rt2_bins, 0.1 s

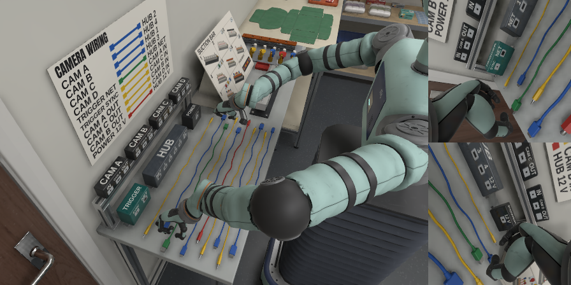R 528 -126 60, 0 -36 -93, 100 1 0, 13, tips 14 21 90, 14 57 91, 5 36 63. L 508 404 58, -1 36 -93, -100 -1 1, 13, tips 14 -21 91, 14 -57 91, 5 -37 62. Base. Camera 263 717 829, 24 -65 -72, -94 -35 0

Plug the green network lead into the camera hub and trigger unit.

0 128 128 128 128 128 128 214 128 128 128 128 128 128 128 128 128 132 128 128 128 128 128 214 128 128 128 128 128 128 128 128 128 128 128 128
